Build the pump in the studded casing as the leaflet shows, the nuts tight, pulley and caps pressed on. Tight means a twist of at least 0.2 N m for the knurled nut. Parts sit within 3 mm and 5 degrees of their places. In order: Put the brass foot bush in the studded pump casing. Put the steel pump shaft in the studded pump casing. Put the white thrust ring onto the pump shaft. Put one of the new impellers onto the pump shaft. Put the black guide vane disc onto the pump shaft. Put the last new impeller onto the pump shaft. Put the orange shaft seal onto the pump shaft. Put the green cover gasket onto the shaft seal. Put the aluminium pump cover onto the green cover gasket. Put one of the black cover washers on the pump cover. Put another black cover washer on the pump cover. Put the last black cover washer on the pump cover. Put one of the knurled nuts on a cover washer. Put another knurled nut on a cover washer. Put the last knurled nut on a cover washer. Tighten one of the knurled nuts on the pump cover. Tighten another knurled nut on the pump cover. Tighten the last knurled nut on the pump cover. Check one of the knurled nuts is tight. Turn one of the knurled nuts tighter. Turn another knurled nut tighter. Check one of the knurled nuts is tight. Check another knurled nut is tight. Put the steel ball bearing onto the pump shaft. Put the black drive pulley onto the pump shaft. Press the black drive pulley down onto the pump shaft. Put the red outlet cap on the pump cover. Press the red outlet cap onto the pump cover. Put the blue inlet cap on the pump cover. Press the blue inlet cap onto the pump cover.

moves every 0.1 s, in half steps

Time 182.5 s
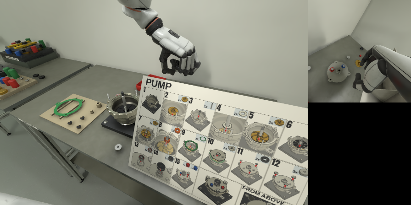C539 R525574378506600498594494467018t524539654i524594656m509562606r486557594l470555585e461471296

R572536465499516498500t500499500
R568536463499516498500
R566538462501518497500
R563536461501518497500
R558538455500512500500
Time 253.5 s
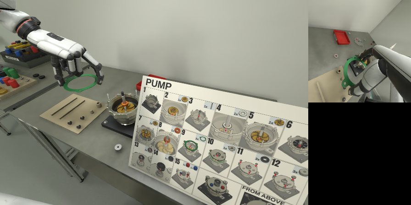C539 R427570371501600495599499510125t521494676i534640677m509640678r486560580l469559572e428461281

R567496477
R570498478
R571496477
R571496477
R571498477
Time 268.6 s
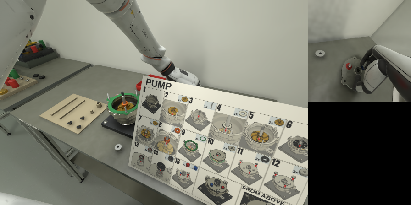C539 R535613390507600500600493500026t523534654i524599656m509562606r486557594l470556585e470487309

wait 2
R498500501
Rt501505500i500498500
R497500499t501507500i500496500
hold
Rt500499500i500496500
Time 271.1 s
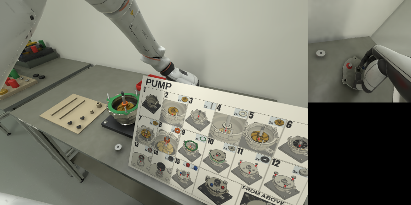C539 R534613390507600500600493500016t524540654i524591656m509562601r486558589l470557581e469487309

R499494498
R499492498i501496499
R500490500t501504499i501495498m500500499r500500499l500500499
R500488500t501505499i501494499
R499488498t501506498i501494498m500500498
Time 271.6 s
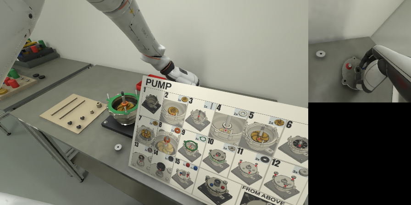C539 R534612390507600500600493500015t524540655i525590656m509562600r486558589l470557580e469487309

R501488497t501507498i501494498r500500499l501500499
R501488497t500506498i500496498m500500498r500500498
R499488498t500505499i500496499l500500498
R499488498t499500502i500498503m500500507r500499506l500499505
R499488498t500501502i500499503
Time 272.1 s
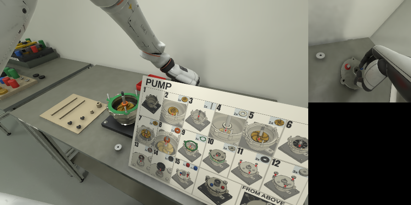C539 R534609390507600500600493500002t525549653i526583655m509562599r486557588l470556580e469485308

R501492497t500502502i500498502
Rt500504501i501495500
Rt500505500
Rt499504500i500495500
Rt500504500i500495500
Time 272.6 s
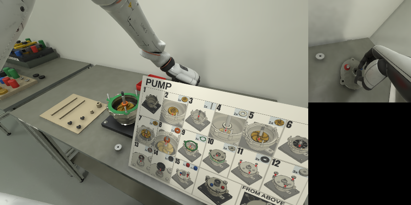C539 R534608390507600500600493500000t525553655i526578657m509562605r486557594l470556584e469485307

Rt500497500i499505500
R499498498501500502500t500491500i498512500
R500498500t500485500i498517500
R501502502499500503500t499483501i498518500
R501508502t499486501
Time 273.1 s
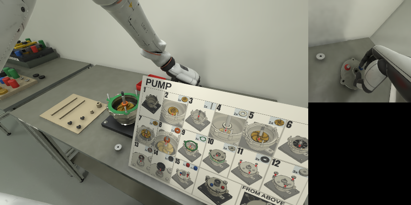C539 R534609391506600500600494500016t524541655i524593657m509562605r486557594l470556584e469485308

R501514502
R500518500t500497499
R499518498
R499516498t500500499
R499512498
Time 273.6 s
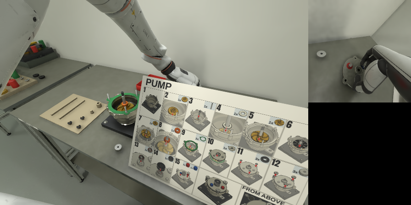C539 R535614391506600500600494500027t524533654i524600657m509562605r486557594l470556584e470488309

R499508498
R499504498
hold
R499500498
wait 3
R502500499
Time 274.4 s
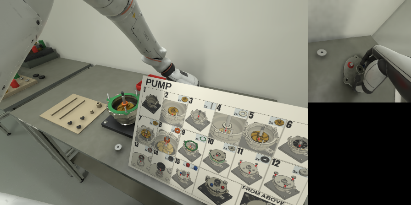C539 R534615391506600500600494500027t523533654i524600657m509562605r486557594l470556584e470489310

R504502498t500505500i500497499
Rt501507500i501495499
hold
Ri501496500
R501500497t500497501i500496501
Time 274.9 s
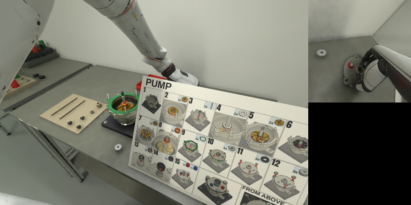C539 R535615391505600500600495500019t524538654i525595656m509562605r486557594l470556584e470489310

Rt500500499i500498500
Rt500507497i501492496m500500496r500501497l500500497
Rt501516495i502487493m500499495r500500496l501500496
Rt501517495i502485493r500500496l501501496
Rt502518495i503484494m500500495r500500496l501501496
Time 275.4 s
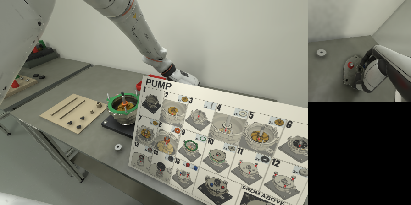C539 R535616391505600500600495500016t524540653i524592655m509561600r486557590l470556580e470489310

Rm500500495r500500496l501501496
Rr500501496
Ri503483493m500500496r500501496l500501497
Rm500500496r500501496l500501497
hold
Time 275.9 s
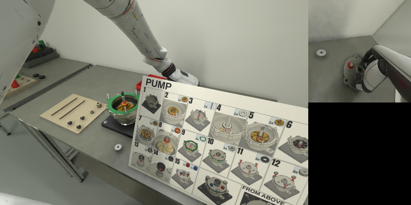C539 R535615391505600500600495500016t524540654i525592656m509562593r486558583l470558575e470489310

Rm500501496r499501496l500501497
hold
hold
Rm500502498r500502499l500501499
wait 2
R501496497
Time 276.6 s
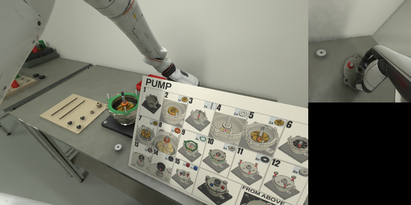C539 R535615391505600500600495500017t524540654i525592656m509564589r486560580l469560572e470489310

R501494497
R502492499
R500488500
R500486500
R500488500
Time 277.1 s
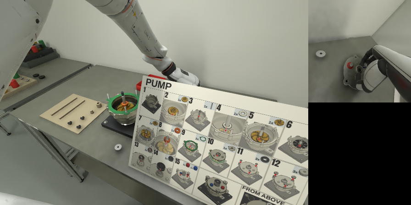C539 R535614391506600500600494500017t524540655i525592656m509564589r486560580l469560572e470488310

R499488498
R499486498
R497482499
R497482499
R499484498
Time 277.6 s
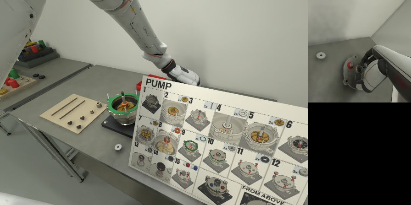C539 R535611391506600500600494500017t524540655i525592656m509564589r486560580l469560572e470487309

R501486497
hold
hold
hold
R497492499500502500500
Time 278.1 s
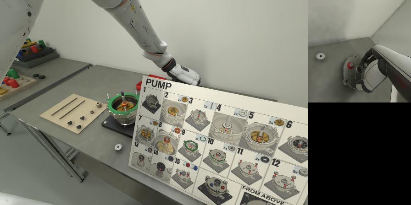C539 R535610391506600500600494500017t524540655i525592656m509564589r486560580l469560572e470486308

R496486497498506501500
R495482498495508503500
R491480500491508505500
R488478499491510505500
R483476498492514506500
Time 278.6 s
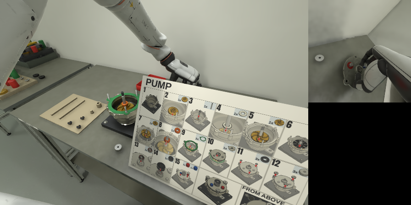C539 R533605391502600493600497491017t524540655i525592656m509564589r486560580l469560572e469488309

R481476498496516505500
R479478499498516501500
R478482496498516501500
R476484497498516501500
R477484498500514500500
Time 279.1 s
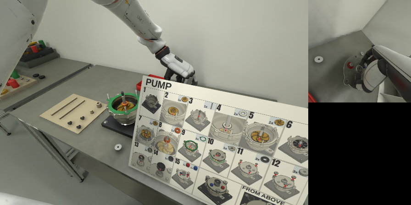C539 R526601390499600492597498475017t524540655i525592656m509564589r486560580l469560572e467489311

R479488498500512500500
R487490496500510500500
R491494496498508501500
R495496498t502518492r499501499
R497496499
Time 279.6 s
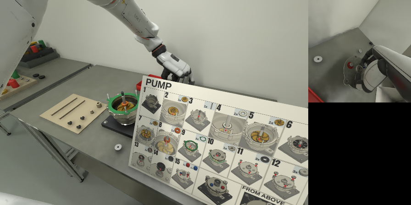C539 R523600390499600491595498469017t524540654i525592656m509564589r486561580l469560572e466490312

hold
hold
R496490497500504500500
R491486500500508500500
R487480500500514500500
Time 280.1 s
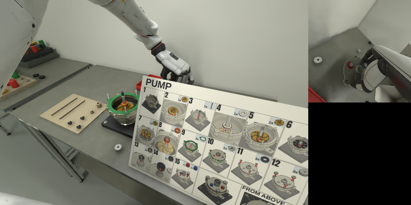C539 R522598390498600491594498466017t524540654i525592656m509564589r485561579l469560572e465490313

R483474498500518500500
R478468496500522500500
R472468494498524501500
R471470492496526502500
R471472492496526502500
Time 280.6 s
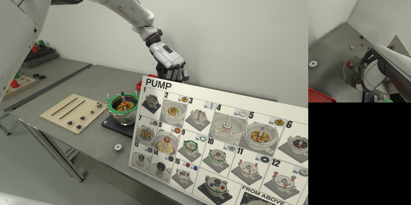C539 R515590389496600491583498444017t524540654i525592656m509564589r485561579l469560572e464492314

R471472492498526501500
R471472492498526501500
R470474490498526501500
R469474489496526502500
R469474489496528502500
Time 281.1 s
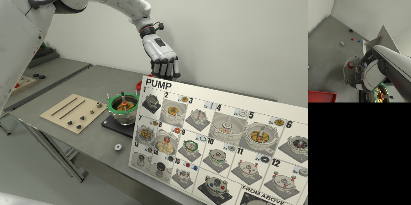C539 R506583388494599491567497425017t524540654i525592656m509564589r485561579l469560572e462495316

R471476488498526501500
R469476487498526501500
R468476485499526503500
R467478483498526501500
R465476480498526501500
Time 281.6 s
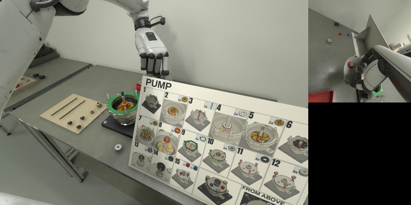C539 R497577385492599493545497411017t524540654i525592656m509564589r485561579l469560572e462496317

R464476478499526503500
R463476476499526503500
R465478475498526501500
R465480475498526501500
R465482475498526501500
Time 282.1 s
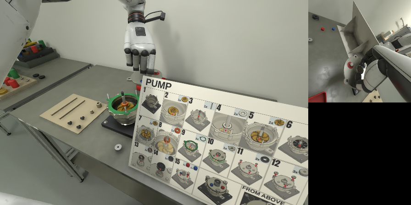C539 R487572380490599495522497402017t524540654i525592656m509564589r485561579l469560572e460491314

R464484474498528501500
R466490473499528503500
R467492472501526502500
R468494469500526500500
R469494466498526501500
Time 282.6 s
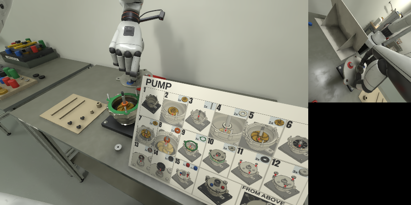C539 R477570373490599498496498400017t524540654i525592656m509564589r485561579l469560572e460484309

R471496465499526503500
R470496464499526503500
R467496463499526503500
R469496462501524502500
R473502465500518500500
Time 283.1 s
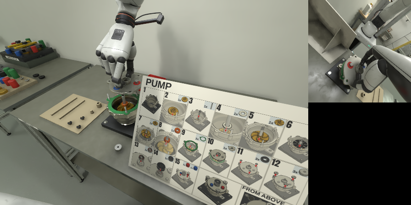C539 R469570364489599501472498404017t524540654i525592656m509564589r485561579l469560572e459475301

R478508466498514501500
R483512475499510503500
R490508480
R496502488501502502500
hold
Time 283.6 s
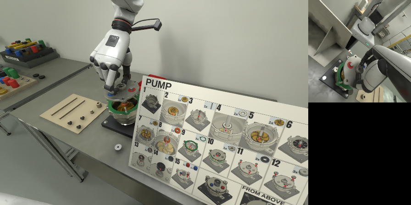C539 R465573360489599502466498406017t524540654i525592656m509564589r485561579l469560572e458471297

hold
R499496498498500501500
hold
hold
R501498497
R502500499
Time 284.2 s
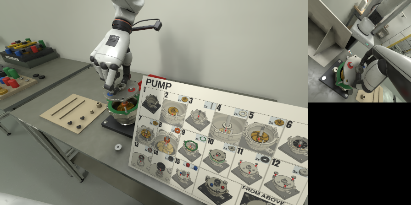C539 R465573360488599501466497406017t524540654i525592656m509564589r485561579l469560572e458472298

R502504499498500501500
R502506499496500502500
R502508499
R504508498499502503500
R502510499
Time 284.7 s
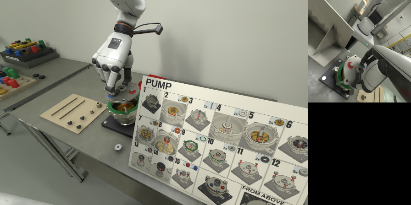C539 R466576360487599499466494406017t524540654i525592656m509564589r485561579l469560572e459474300

R502510499500500500500
R499510498
R500508496
R500508496
R501506497
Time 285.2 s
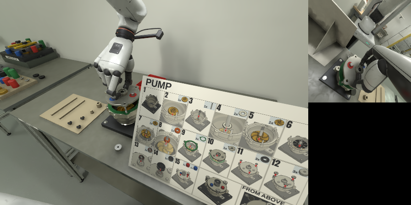C539 R466580360487599499466494406017t524540654i525592656m509564589r485561579l469560572e459475301

R501502497
R501500497
hold
hold
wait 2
R501498497501502502500
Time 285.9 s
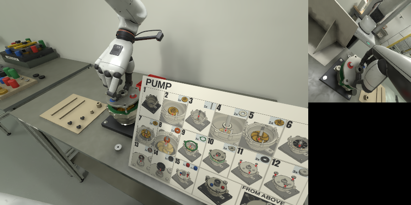C539 R466581360487599499466494406017t524540654i525592656m509564589r485561579l469560572e459475301

R498500496
hold
R501500497
R501500497
R501502497
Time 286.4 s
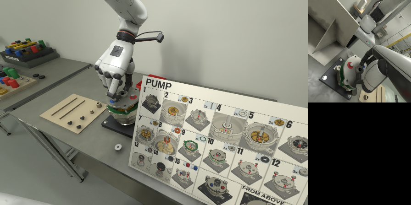C539 R465581360486599499465494406017t524540654i525592656m509564589r485561579l469560572e460475301

R499502498
R500502500
R500502500
R501504497
R501504497t502517494
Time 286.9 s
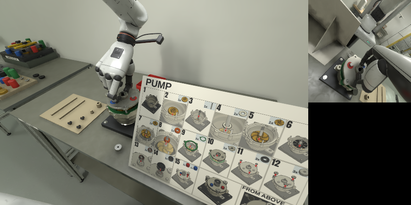C539 R465583360486599499465494406017t524540654i525592656m509564589r485561579l469560572e460476302

hold
hold
hold
R501502497
R500506496
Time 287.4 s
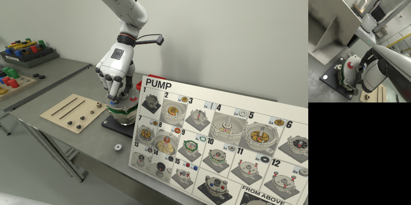C539 R465584360486599499465494406017t524540654i525592656m509564589r485561579l469560572e460476302

R500506496
R498506496
R499506498
R501506497
R501506497
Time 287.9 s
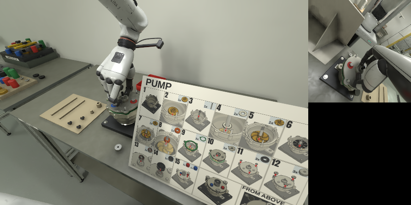C539 R465587360486599499465494406017t524540654i525592656m509564589r485561579l469560572e460477303

R501504497
R501510497t502518494i503483494l501500500
R500518496t501514494i501492500l501500500
hold
Rt500515494i500491500
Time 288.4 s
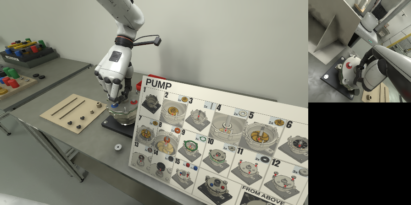C539 R465586360490599500466496406003t526548653i527580650m509564588r486561579l466559572e459476302

Rt500516493i501490499
Ri501489499
R502520495i502490499m500500501
Rt500509496i500497501m500499504r500499503l502499503
R503518496t498496501i498510504m499499508r500498507l502499506
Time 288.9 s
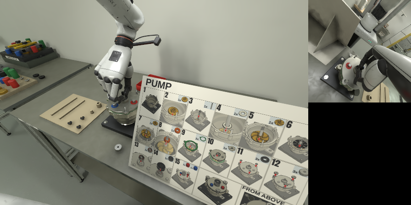C539 R465586360490600499466496406002t526548654i527579651m510564589r486561580l466559573e459476303

R504512495t497487501i496520505m499496512r500499510l503497510
R504504495t498497501i497509506m499498511r500499508l503499507
R503490496t498491502i497511506m500500509r500499507l502499506
R504478498t499490503i499507502m500502505r500498505l502499503
R503480496i499507499
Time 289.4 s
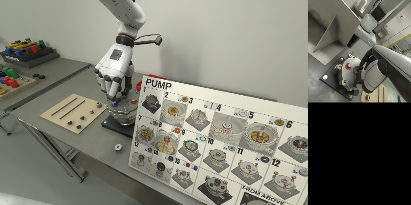C539 R465584360487599499466494406018t524539655i524595658m509561604r486558592l469556584e459476302

R503490496t500494501
Rt500499498m500500501
Rt500501498
R499496498
R501482497t500501500i500499500
